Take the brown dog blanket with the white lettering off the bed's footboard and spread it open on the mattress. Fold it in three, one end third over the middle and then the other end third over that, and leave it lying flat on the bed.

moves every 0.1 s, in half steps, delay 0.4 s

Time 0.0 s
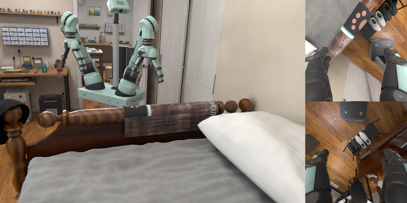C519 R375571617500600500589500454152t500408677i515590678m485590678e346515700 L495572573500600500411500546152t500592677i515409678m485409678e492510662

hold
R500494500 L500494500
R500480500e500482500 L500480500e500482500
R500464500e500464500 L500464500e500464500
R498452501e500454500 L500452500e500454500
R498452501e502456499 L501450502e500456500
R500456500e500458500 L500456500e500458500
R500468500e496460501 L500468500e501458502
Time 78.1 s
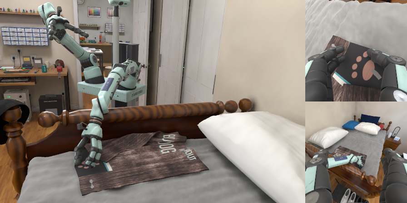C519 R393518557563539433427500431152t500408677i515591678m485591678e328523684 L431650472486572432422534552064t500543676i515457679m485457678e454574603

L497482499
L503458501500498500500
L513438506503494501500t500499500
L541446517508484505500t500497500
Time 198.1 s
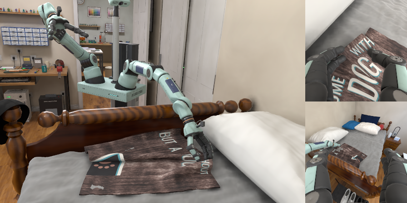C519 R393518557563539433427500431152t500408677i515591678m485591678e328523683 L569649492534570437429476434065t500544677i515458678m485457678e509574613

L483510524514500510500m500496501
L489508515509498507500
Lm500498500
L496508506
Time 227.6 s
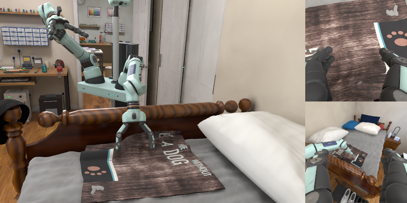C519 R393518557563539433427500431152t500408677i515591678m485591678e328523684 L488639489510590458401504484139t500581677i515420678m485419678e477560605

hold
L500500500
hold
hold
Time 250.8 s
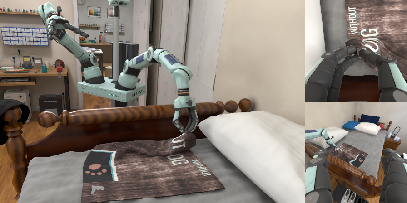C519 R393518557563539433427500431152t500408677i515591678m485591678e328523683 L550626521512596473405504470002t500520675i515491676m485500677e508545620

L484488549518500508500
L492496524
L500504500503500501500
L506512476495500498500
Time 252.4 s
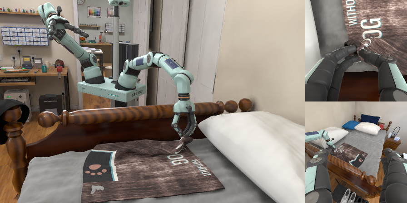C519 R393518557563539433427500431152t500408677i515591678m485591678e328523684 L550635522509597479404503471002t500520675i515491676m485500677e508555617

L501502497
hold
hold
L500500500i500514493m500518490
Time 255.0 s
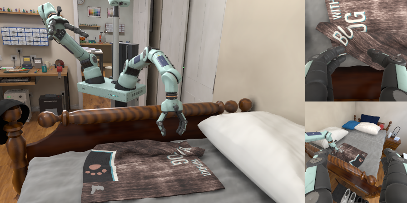C519 R393518557563539433427500431152t500408677i515591678m485591678e328523683 L532633523507599486404503471064t500544677i515458678m485458678e500546617

L485504506
hold
L498498501
hold
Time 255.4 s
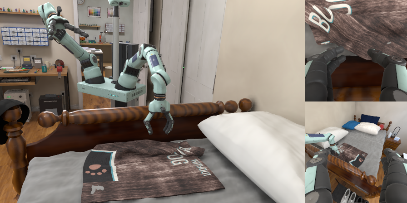C519 R393518557563539433427500431152t500408677i515591678m485591678e329523683 L514636532502600499404501471065t500544677i515457678m485457678e495543616

L500500500
L496506501502502499500
L493514505502506499500
L488526507504512500500
L483538511506516500500
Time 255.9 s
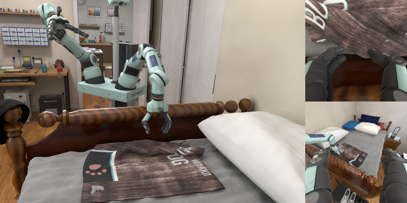C519 R393518557563539433427500431152t500408677i515591678m485591678e329523683 L512636532500600501404500471065t500544677i515457678m485457678e494543616

L481546512506518500500
L481548512504518500500
L488544507503512501500
L495540504500506500500
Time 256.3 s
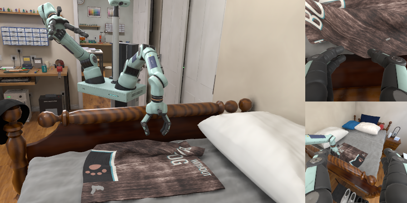C519 R393518557563539433427500431152t500408677i515591678m485591678e328523683 L511639533501600502403501476065t500544677i515457678m485457678e494544615

L498532501
L498522501
L500510500
hold
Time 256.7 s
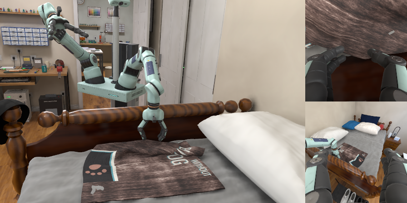C519 R393518557563539433427500431152t500408677i515591678m485591678e328523684 L507649535501600506401502487065t500544677i515457678m485457678e493548613

hold
Lt500498500i500501500m500502500
Lt500495500i500505500m500505500
hold
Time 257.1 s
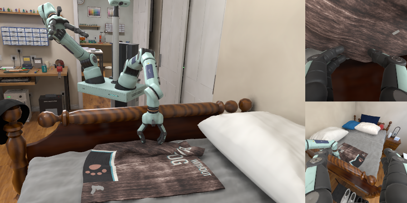C519 R393518557563539433427500431152t500408677i515591678m485591678e328523683 L507653535501600505401502489065t500544676i515457678m485457678e493550612

Lm500505500
Lt500495500i500505500m500505500
Lt500495500m500505500
Li500505500m500505500
Lt500500499m500505500
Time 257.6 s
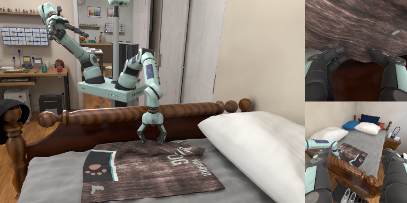C519 R393518557563539433427500431152t500408677i515591678m485591678e328523684 L507653535501600505401501488062t500543677i515458678m485460678e493549612

Lt500501500i500505500m500505500
Lm500505500
Li500505500m500505500
Lm500505500
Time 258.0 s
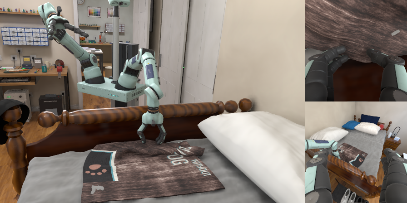C519 R393518557563539433427500431152t500408677i515591678m485591678e328523684 L507653535501600505401501488056t500541677i515460678m485465678e493549612

Li500505500m500505500
Li500505500m500505500
Lm500505500
Li500505500m500505500
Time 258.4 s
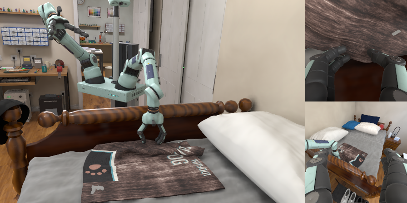C519 R393518557563539433427500431152t500408677i515591678m485591678e328523683 L507653535501600505401501488054t500543677i515463678m485471678e493549612

Li500505500m500505500
Li500505500m500505500
Li500505500m500505500
Li500506500m500505500
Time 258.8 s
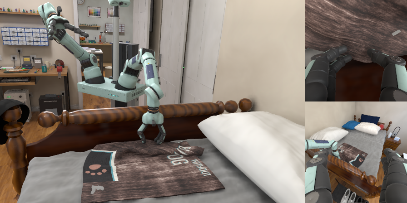C519 R393518557563539433427500431152t500408677i515591678m485591678e328523683 L507653535501600505401501488050t500543677i515465678m485476678e493549612

Lm500506500
Li500506500m500506500
Lt500499500i500506500m500506500
Li500506499m500507499
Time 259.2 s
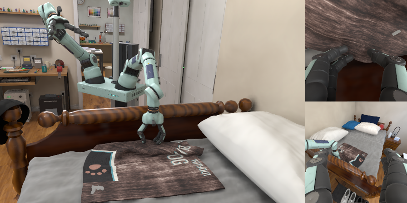C519 R393518557563539433427500431152t500408677i515591678m485591678e328523683 L507653535501600505401502488047t500543677i515467678m485481678e493549612

Li500507499m500507499
Li500507499m500507499
Lm500506500
Li500505500m500506500
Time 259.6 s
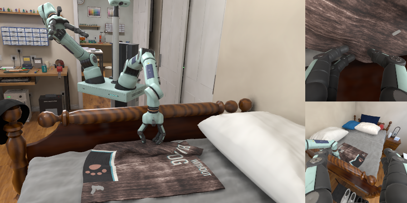C519 R393518557563539433427500431152t500408677i515591678m485591678e328523683 L507653535501600505401502488043t500543677i515470679m485486679e493549612

Li500505500
Li500505500
Li500505500
Li500506500
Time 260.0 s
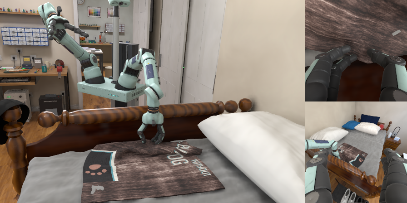C519 R393518557563539433427500431152t500408677i515591678m485591678e328523683 L507653535501600505401502488037t500543677i515475678m485493679e493549612

hold
Li500502499m500502499
Lt500488498i500509497m500509496
Lt500477494i500517493m500517491
Lt500470491i500522491m500521488
Lt500475492i500519492m500514491
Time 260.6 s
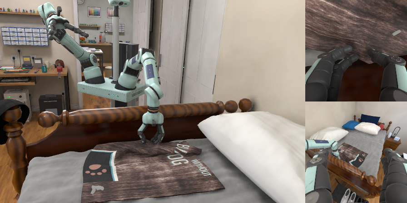C519 R393518557563539433427500431152t500408677i515591678m485591678e328523683 L507653535501600505401502488033t500544677i515479679m485496679e493549612

Lt500484495i500513495m500507496
Li500508498m500506497
L498498501t500488497i500508499
Lt500488496i500508498
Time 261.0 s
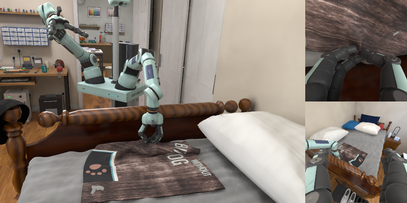C519 R393518557563539433427500431152t500408677i515591678m485591678e328523684 L507654535501600505401502488000t500522671i515496672m485511671e493550612

Lt500487495i500508497
L500500500t500486494i500509496
hold
hold
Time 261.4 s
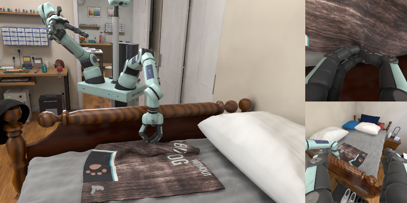C519 R393518557563539433427500431152t500408677i515591678m485591678e329523683 L507654535501600505401502488000t500519672i515501672m485510672e493550612

hold
Li500509496
hold
hold
hold
L501498502
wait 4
L499490496498498501500
L498478490
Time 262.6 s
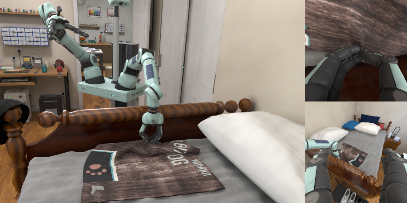C519 R393518557563539433427500431152t500408677i515591678m485591678e329523683 L507654535501600505401502488000t500519672i515501673m485510672e493549612

L501460480498496501500
L503444473496494501500i500509495
L502436467494490500500
L503434463492488501500
L501440452487486501500
L499452441482484498500
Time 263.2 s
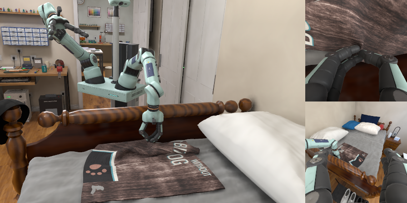C519 R393518557563539433427500431152t500408677i515591678m485591678e329523684 L507649533501600504401501486000t500519672i515501673m485510672e492549612

L498470434476480498500
L499484430473478497500
L499496430471478498500
L497508430471478498500e499510496
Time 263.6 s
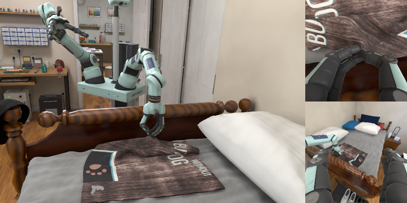C519 R393518557563539433427500431152t500408677i515591678m485591678e329523684 L508636525500600498402499478000t500519672i515501673m485510672e491549612

L495524436472480500500
L492536441475484501500
L491542448477486500500
L490544452479488502500
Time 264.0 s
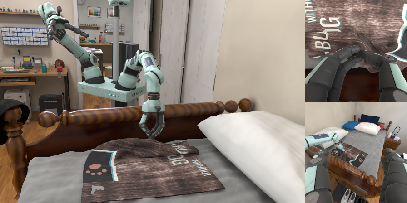C519 R393518557563539433427500431152t500408677i515591678m485591678e329523684 L507631510503598480407496464000t500518672i515501673m485510672e489552610

L493534464484492502500
L496524478489496500500
L498510490
hold
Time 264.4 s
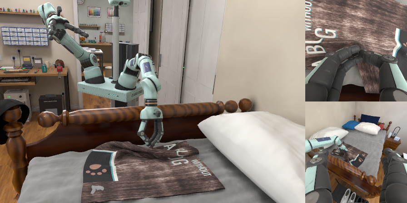C519 R393518557563539433427500431152t500408677i515591678m485591678e328523684 L506638497506593465412488453000t500518672i515501673m485509672e488557608

hold
L500500500
L500502500
L497512499
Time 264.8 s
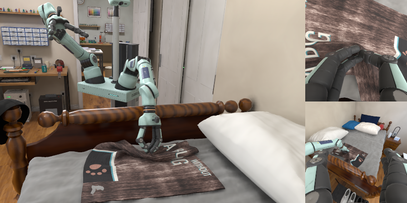C519 R393518557563539433427500431152t500408677i515591678m485591678e328523684 L505643492508590458414484451000t500518672i515501673m485509672e487561607

L495520498
L493526498
L495522498
L496514500t500493497i500500499m500497499
Lt500504502i500483504m500480504
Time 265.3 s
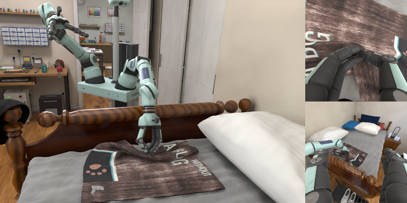C519 R393518557563539433427500431152t500408677i515591678m485591678e328523684 L505644491508590457414484451000t500518672i515501673m485509672e487562607

Lt500512504i500471505m500465506
Lt500515505i500472505
Lt500510503i500481502m500469503
Li500492500m500479500
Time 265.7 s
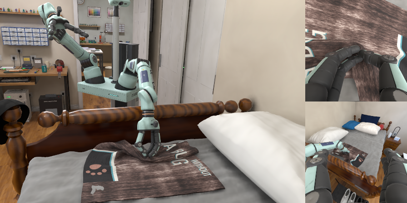C519 R393518557563539433427500431152t500408677i515591678m485591678e328523684 L504648491508590457414484451000t500518672i515501673m485509672e486565606

Lm500484500
Lt500501500i500499500m500489500
L501490502t500503500i500497500m500492500
L501474502t500504500i500496500
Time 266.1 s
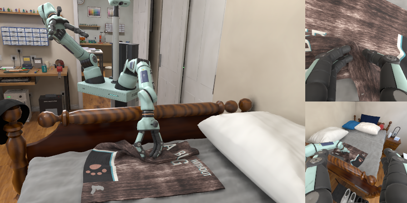C519 R393518557563539433427500431152t500408677i515591678m485591678e328523684 L504648491508590457414484451033t500530677i515473678m485476678e486565606

L498450501t500507500i500493500m500496500
L496434506503502501500t500504500i500496500m500504501
L481440524511512500500t500505500i500494500m500503501
L466462545519520499500t500507500i500493500m500500501
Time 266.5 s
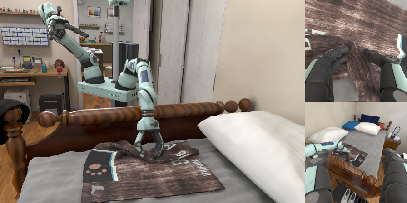C519 R393518557563539433427500431152t500408677i515591678m485591678e328523684 L504648491508590457414484451044t500532677i515470678m485460678e486564606

L455484556525526497500t500507500i500493500m500497500
L452496559526528496500
L451506562527528498500
L453506561527528498500
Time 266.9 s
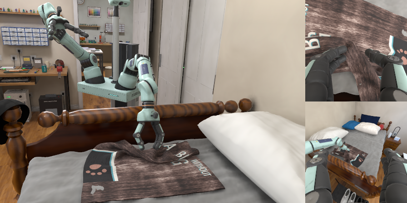C519 R393518557563539433427500431152t500408677i515591678m485591678e328523684 L502636493506591460413485454053t500538677i515464678m485460678e486557608

L451506562529528497500
L452506559529528497500
L456506553525526497500
L462506547521522498500
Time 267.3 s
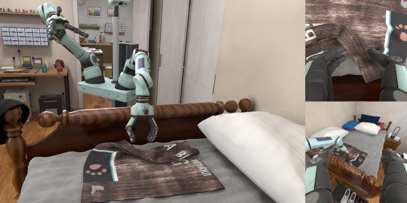C519 R393518557563539433427500431152t500408677i515591678m485591678e328523684 L492634506502597475405494470064t500544677i515458678m485457678e483550610

L472504534516516498500
L483504522511510500500
L491502510
hold
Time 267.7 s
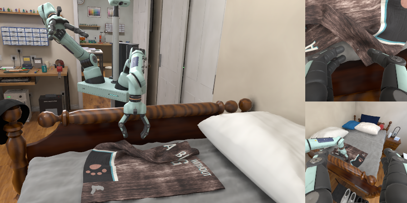C519 R393518556563539433427500431152t500408677i515591678m485591678e328523684 L483636518501600494401500489065t500544677i515457678m485457678e479548610

hold
hold
L497506503502496499500
L491512505504492499500
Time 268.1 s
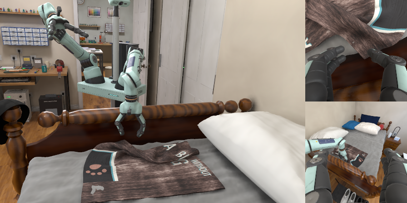C519 R393518556563539433427500431152t500408677i515591678m485591678e328523684 L478636523501600501400501497065t500544677i515457678m485457678e477548609

L485524510506484500500
L480534514511476500500
L476540516511472500500
L474542516511474500500
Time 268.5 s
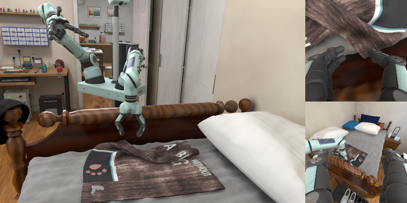C519 R393518557563539433427500431152t500408677i515591678m485591678e328523684 L478637524501600502400501495065t500544677i515457678m485457678e476548609

L482542513506482500500e497524493
L488542509502490499500e505516496
L496538506e506508500
L500530504498498501500
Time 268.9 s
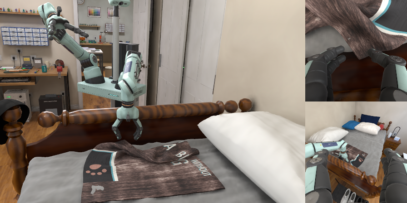C519 R393518556563539433427500431152t500408677i515591678m485591678e328523684 L473644527500600509402502478065t500544677i515457678m485457678e473553607

L499516503
hold
L500504500t500496500i500503500m500504500
Lt500495500i500505500m500505500
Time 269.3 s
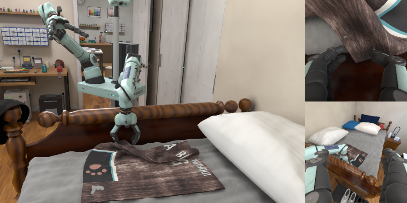C519 R394518557563539433427500431152t500408677i515591678m485591678e328523684 L471653529499599511404503471065t500544677i515457678m485457678e473557606

L500504500501500497500m500505500
Lt500495500i500505500m500505500
Lt500495500i500505500m500505500
Lt500495500i500505500m500505500
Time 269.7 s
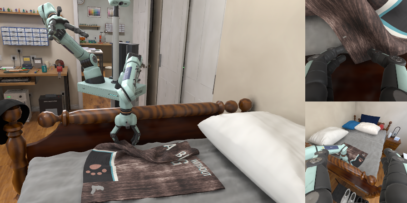C519 R393518557563539433427500431152t500408677i515591678m485591678e328523684 L471653529498599510404501471062t500543677i515458678m485458678e474557606

Lt500499500i500505500m500505500
Li500505500m500505500
Li500505500m500505500
Li500505500m500505500
